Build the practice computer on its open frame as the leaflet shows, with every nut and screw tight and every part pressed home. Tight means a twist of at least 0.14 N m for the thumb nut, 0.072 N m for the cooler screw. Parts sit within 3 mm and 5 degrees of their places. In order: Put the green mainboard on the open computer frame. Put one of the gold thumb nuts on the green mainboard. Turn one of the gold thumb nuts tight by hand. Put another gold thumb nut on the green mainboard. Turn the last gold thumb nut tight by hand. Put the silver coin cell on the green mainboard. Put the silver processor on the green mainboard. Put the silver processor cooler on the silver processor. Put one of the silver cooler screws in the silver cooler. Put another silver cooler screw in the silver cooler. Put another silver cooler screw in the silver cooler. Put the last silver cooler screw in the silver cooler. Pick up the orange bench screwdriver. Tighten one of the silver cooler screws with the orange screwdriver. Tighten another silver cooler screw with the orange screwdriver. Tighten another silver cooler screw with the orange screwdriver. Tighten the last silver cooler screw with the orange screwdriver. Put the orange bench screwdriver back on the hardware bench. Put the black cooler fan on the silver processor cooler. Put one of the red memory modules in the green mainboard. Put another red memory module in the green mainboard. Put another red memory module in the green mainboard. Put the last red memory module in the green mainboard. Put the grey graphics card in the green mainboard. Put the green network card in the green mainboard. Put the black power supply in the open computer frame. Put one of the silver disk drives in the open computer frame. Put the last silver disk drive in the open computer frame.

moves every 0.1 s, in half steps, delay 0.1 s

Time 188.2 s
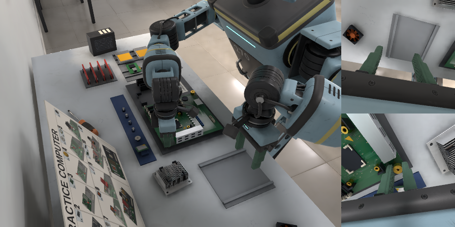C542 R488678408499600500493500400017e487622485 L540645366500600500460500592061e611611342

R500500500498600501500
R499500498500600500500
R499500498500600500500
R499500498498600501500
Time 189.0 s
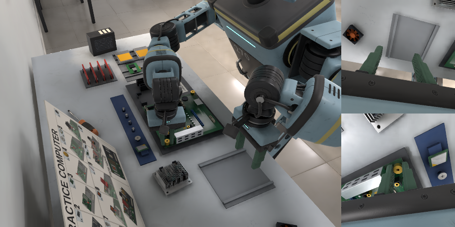C542 R489678409500600501400500502017e488624485 L540645366500600500460500592061e611611342

R497500499498600501505
R497498499499600503500e503512501
R497498499499600503500
R497498499498600501500
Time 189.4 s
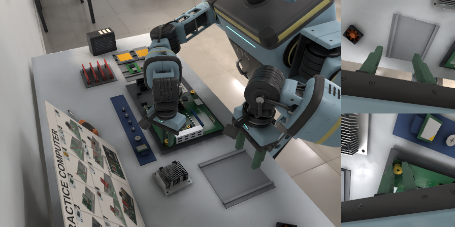C542 R489678408499600501429499570017e488626485 L540645366500600500460500592061e611611342

R497498499498600501500
R497498499498600501500
R497498499498600501500
R497498499500600500500
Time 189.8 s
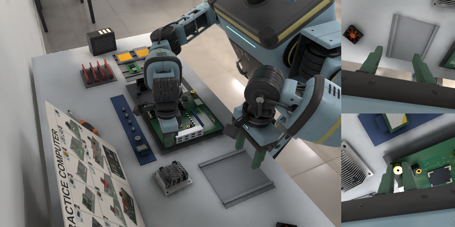C542 R489678408499600500497500600017e488628485 L540645366500600500460500592061e611611342

R497500499500598500500
R497500499498598501500
R497500499498600501500
R499500498498598501500
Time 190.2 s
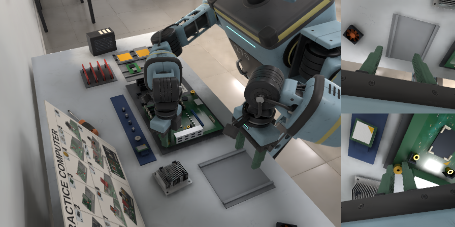C542 R489678408500600500565500576017e489630485 L540645366500600500460500592061e611611342

R499500498500568500500
hold
hold
hold
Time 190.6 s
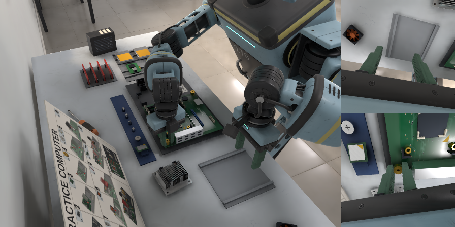C542 R489678408500600500585500553016e490631485 L540645366500600500460500592061e611611342

R499500498498500501514
R499500498498500501505
R499500498500500500500
R500500500500500500496
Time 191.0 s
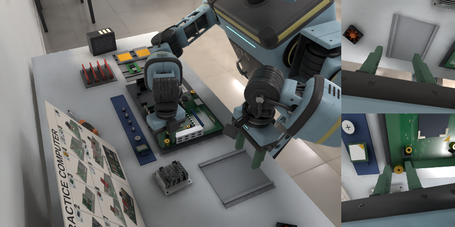C542 R488678408499600500585501552021e490631485 L540645366500600500460500592061e611611342

hold
hold
R498500501500484500500
R498500501502444499500
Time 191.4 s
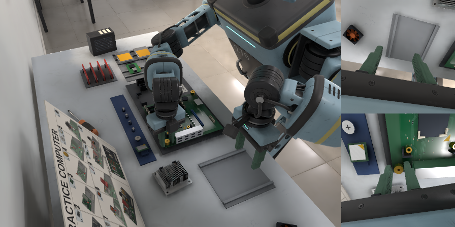C542 R488678408499600500583501556024e489631485 L540645366500600500460500592061e611611342

R500500500502412499500
R499500498500402500503
R500500500500402500500
R500500500500400500497
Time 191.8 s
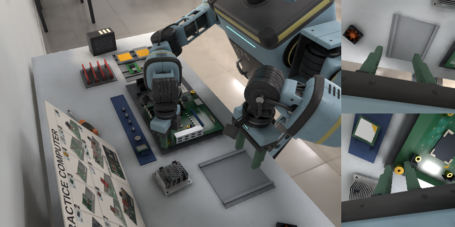C542 R488678408500600500527500596027e489628485 L540645366500600500460500592061e611611342

R500500500500400500500
R500500500500402500500
R500498500500402500500
R500500500501400502500
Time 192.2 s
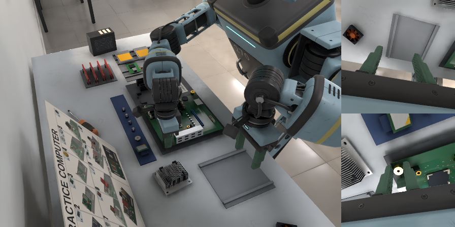C542 R488678408499600500454500589022e488626485 L540645366500600500460500592061e611611342

R500500500501400502500
R502500499502400499500
R500500500502402499500
R500500500500400500500
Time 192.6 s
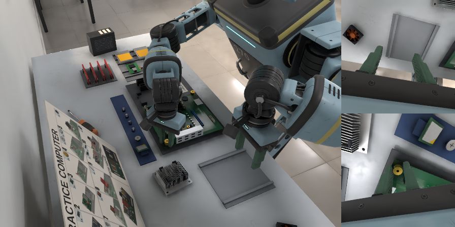C542 R488678408499600501405499532022e488624485 L540645366500600500460500592061e611611342

R500500500500400500500
R500500500500402500500
R500500500502400499500
R500500500502400499500
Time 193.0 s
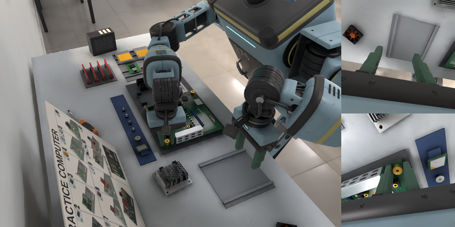C542 R488678408499600500409499458022e487623485 L540645366500600500460500592061e611611342

R500500500500400500500
R500500500500402500500
R500500500500402500500
R500500500500400500500
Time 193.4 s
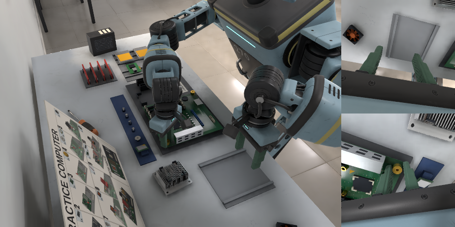C542 R488678408499600499471499404022e487622485 L540645366500600500460500592061e611611342

R500500500502400499500
R500500500502400499500
R500498500500400500500
R500498500501400502500
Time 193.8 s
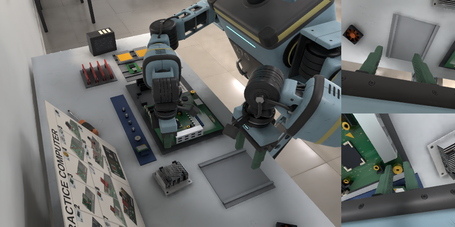C542 R488678408500600500537500407022e487621485 L540645366500600500460500592061e611611342

R500500500501402502500
R500502500500402500500
R500502500502416499500
R500500500502454499500
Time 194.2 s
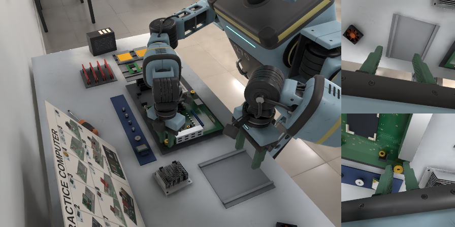C542 R488678408499600500588501453022e487620485 L540645366500600500460500592061e611611342

hold
hold
R500500500500500500494
hold
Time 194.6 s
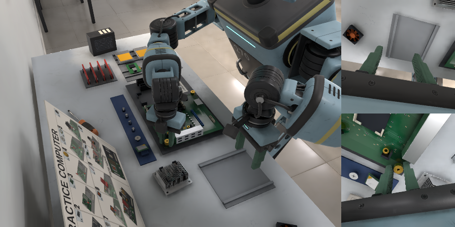C542 R488678408500600500591500459020e487620485 L540645366500600500460500592061e611611342

hold
R498500501500500500494
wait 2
R498500501500502500500
R498500501500514500500
R498500501500530500500
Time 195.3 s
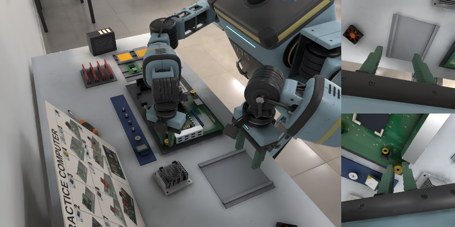C542 R488678408500600500589500455017e487620485 L540645366500600500460500592061e611611342

R498500501500538500500
R498500501501540502500
R498498501501532502500e500508500
R498498501498520501500
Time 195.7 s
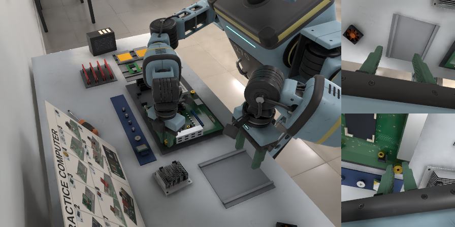C542 R488678408499600500573501432018e487621485 L540646366500600500460500592061e611611342

R498498501498514501500
R498498501500514500500
R498498501500514500500
R498498501500514500500
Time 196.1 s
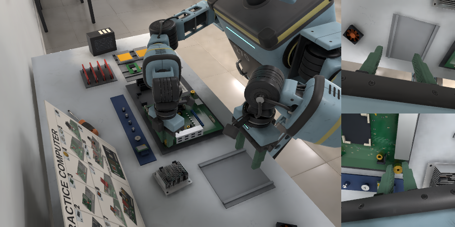C542 R488678408500600500567500426017e487621486 L540645366500600500460500592061e611611342

R498500501500522500500
R497500499501532502500
R497500499501536502500
R500500500500538500500
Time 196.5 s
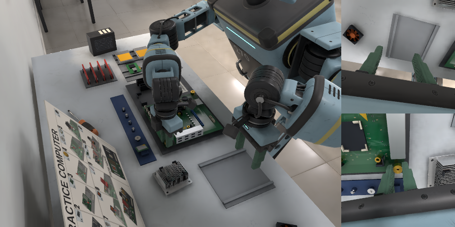C542 R488678408499600500549500413017e487621485 L540645366500600500460500592061e611611342

R500500500500538500500
R500500500500538500504
R500500500500540500500
R500500500500498500500
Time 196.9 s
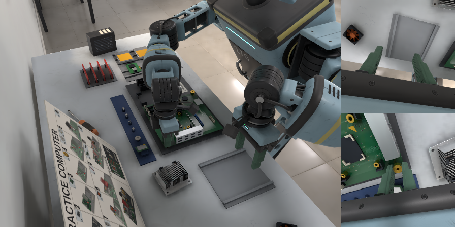C542 R488678408499600500522500402017e487622485 L540645366500600500460500592061e611611342

hold
hold
hold
hold
R500500500500500500515
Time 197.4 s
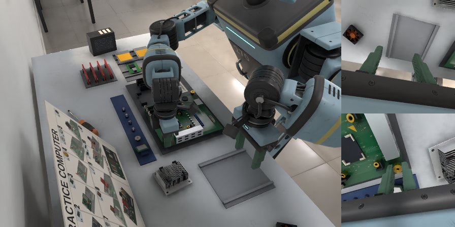C542 R488678408499600500530500405016e487622485 L540645366500600500460500592061e611611342

R500500500500500500505
hold
R504500500
R504500500499500498500
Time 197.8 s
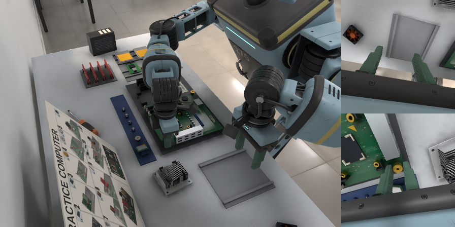C542 R488678408499600500530500405021e487622485 L540645366500600500460500592061e611611342

R504500500499528498500
R502500499499568498500
R500500500500590500500
R498500501500596500500
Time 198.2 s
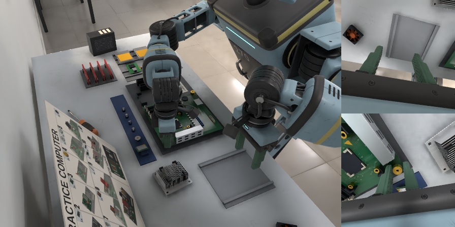C542 R489678408500600500488500401021e487622485 L540645366500600500460500592061e611611342

R500500500498598501500
R500500500498596501500
R500500500500568500500
R500500500500528500500
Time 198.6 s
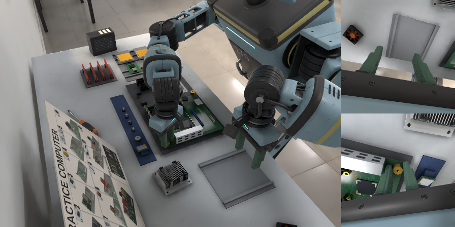C542 R489678408499600499430499428021e487623486 L540645366500600500460500592061e611611342

hold
hold
R500500500500500500495
hold
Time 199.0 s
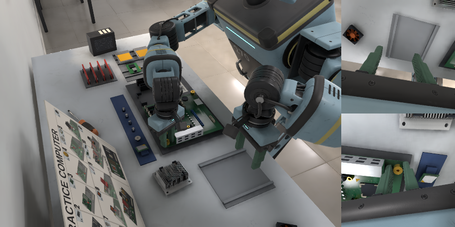C542 R489678408499600499428499430018e487623486 L540645366500600500460500592061e611611342

R500500500500500500495
hold
R500500500500498500495
R500500500500498500504
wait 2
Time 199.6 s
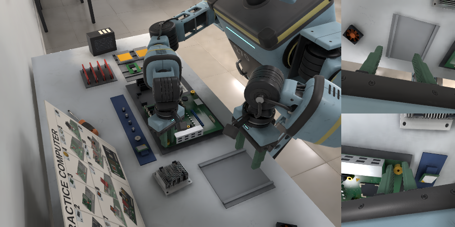C542 R489678408499600499429499430017e487623486 L540645366500600500460500592061e611611342

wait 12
R500500500500504500500
R500500500500516500500
R500500500500528500500
R500500500500528500500
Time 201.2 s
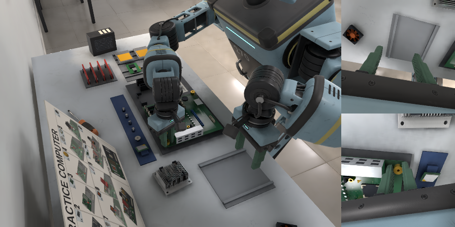C542 R489678408499600500422499438018e487623486 L540645366500600500460500592061e611611342

R500500500498520501500
R500500500498514501500
R500500500500510500500
R500500500500510500500
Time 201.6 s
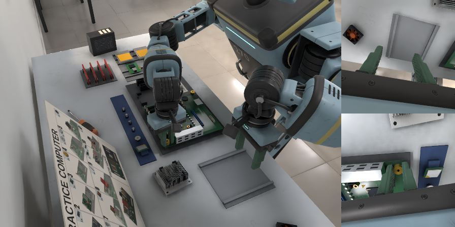C542 R489678408499600499415499448017e487623486 L540645366500600500460500592061e611611342

R500500500500510500500
R500500500500510500500
R500500500500510500500
R500500500500510500500
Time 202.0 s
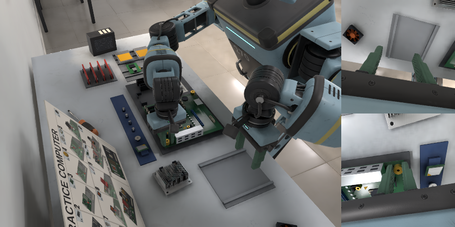C542 R489678408499600499411499455017e487623486 L540645366500600500460500592061e611611342

R500500500500514500500
R500500500500522500500
R500500500500526500500
R500500500500528500500
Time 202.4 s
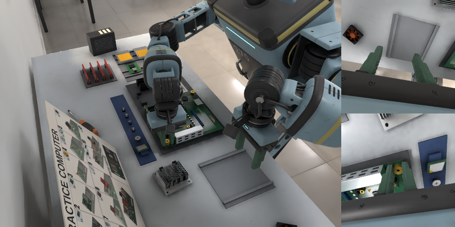C542 R489678408499600500405499469017e487623486 L540645366500600500460500592061e611611342

R500500500500530500500
R500500500499532498500
R500500500497530499500
R500500500498520501500
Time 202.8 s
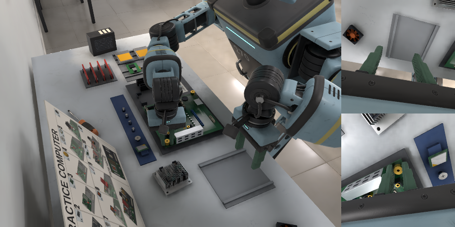C542 R489678408499600499400499490017e487624486 L540645366500600500460500592061e611611342

R500500500500514500500
R500500500502512499500
R500500500500510500500
R500500500500510500500
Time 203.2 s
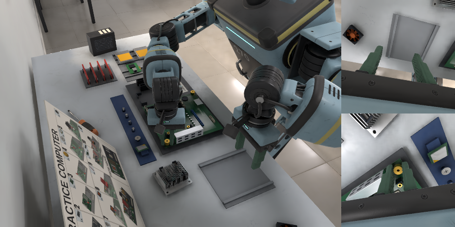C542 R489678408499600499400499499017e487624486 L540645366500600500460500592061e611611342

R500500500500512500500
R500500500500512500500
R500500500500510500500
R501500502500512500500
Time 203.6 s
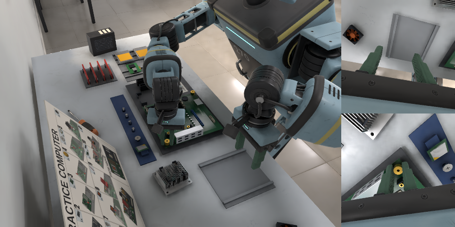C542 R489678408499600499400499507017e487624486 L540645366500600500460500592061e611611342

R500500500500520500500
R500500500500528500500
R500500500500528500500
hold
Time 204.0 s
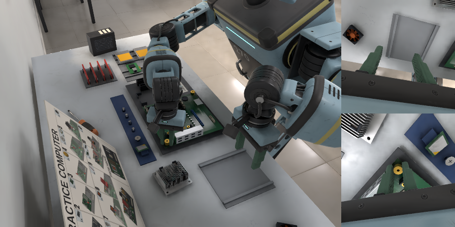C542 R489678408499600499404499526018e487624486 L540645366500600500460500592061e611611342

R500500500500504500500
hold
hold
R500500500500510500500
R500500500500540500500
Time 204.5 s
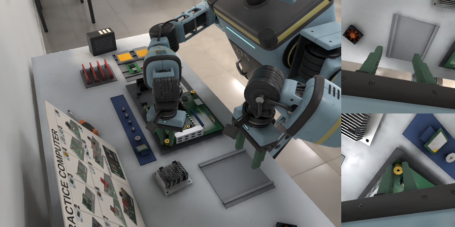C542 R489678408499600499404499529017e487624486 L540645366500600500460500592061e611611342

R500500500500568500500
R500500500500578500500
R500500500499578498500
R500500500497580499500
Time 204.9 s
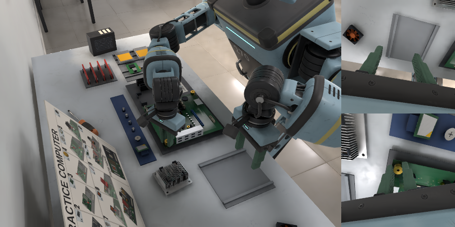C542 R489678408499600499434500575018e487625486 L540645366500600500460500592061e611611342

R501500502500574500500
R501500502500554500500
R500500500500534500500
R500500500500526500500
